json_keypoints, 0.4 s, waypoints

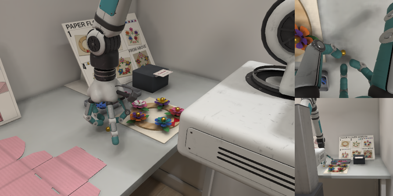R 496 43 29, 1 0 -100, 79 62 1, 26, tips 0 -21 133, 112 -36 130, 13 17 133, -13 17 133, -112 -36 129. Base. Camera 16 496 442, 53 -72 -45, -80 -60 3
{"arm": {"points": [495.2, 42.7, 149.0, 478.0, 28.8, 28.8, 514.6, 57.4, 29.2], "thumb": [0.0, -21.0, 132.6], "index": [112.3, -36.3, 129.6], "middle": [12.5, 17.3, 132.8], "ring": [-12.7, 17.1, 132.9], "little": [-112.3, -36.3, 129.1]}, "base": [0.0, 0.0, 0.000]}

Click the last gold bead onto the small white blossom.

{"arm": {"points": [495.1, 41.0, 124.3, 477.3, 27.0, 4.2, 513.8, 55.5, 4.4], "thumb": [0.0, -20.9, 132.5], "index": [112.0, -36.7, 130.0], "middle": [13.2, 17.8, 132.8], "ring": [-12.7, 17.0, 132.9], "little": [-112.5, -36.0, 129.9]}}
